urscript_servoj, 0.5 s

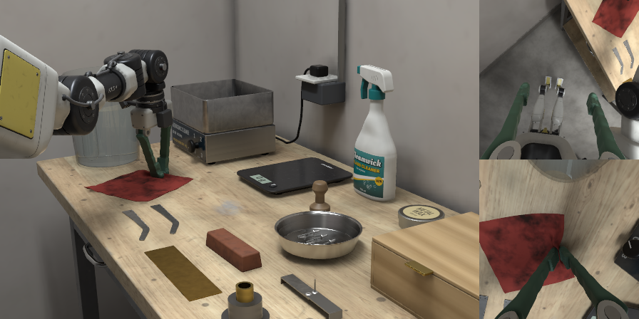R joints 89 -3 -4 35 13 -93 -84, 803 -269 916, 8 -2 -100, 96 -25 8, 2. L joints 163 -1 -104 100 -66 43 -166, 433 -28 1207, 0 0 -100, 0 -100 0, 124. Torso joints 465. Camera -558 -918 1392, 91 30 -29, 31 -95 -3
servoj([1.5482, -0.0459, -0.0707, 0.6093, 0.2325, -1.6173, -1.4711]) # right
rq_move(251) # right
servoj([2.8377, -0.0152, -1.8113, 1.7456, -1.1540, 0.7439, -2.8893]) # left
rq_move(0) # left
set_torso([0.465])

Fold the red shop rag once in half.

servoj([1.3188, -0.0127, -0.2173, 1.0565, 0.4074, -1.6352, -1.5506]) # right
rq_move(255) # right
servoj([2.8348, -0.0149, -1.8117, 1.7475, -1.1524, 0.7412, -2.8874]) # left
set_torso([0.467])
